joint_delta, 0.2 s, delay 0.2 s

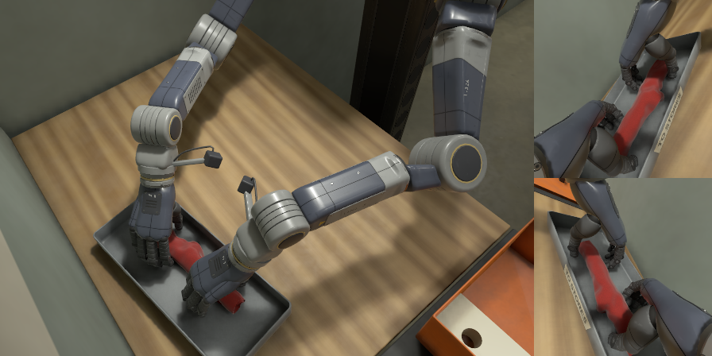R joints -3 58 -38 46 34 -59 -4, 669 21 842, 0 0 -100, 84 54 0, 60, tips 14 9 124, 21 86 125, 4 82 125, -13 82 122, -27 85 110. L joints 27 60 -60 57 56 -58 -13, 667 155 841, 0 1 -100, -86 51 0, 61, tips 14 -9 124, 21 -85 125, 4 -83 125, -12 -84 122, -27 -85 109. Torso joints 553. Base. Camera 792 438 1574, -40 -43 -81, -69 72 -5

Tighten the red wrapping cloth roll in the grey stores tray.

R501501500504500496502498t500501500i500498500m500501500r500502500l500500500 L502501500504500497501498t501499500i500501500m500500500r500500500l500500500 B500500500
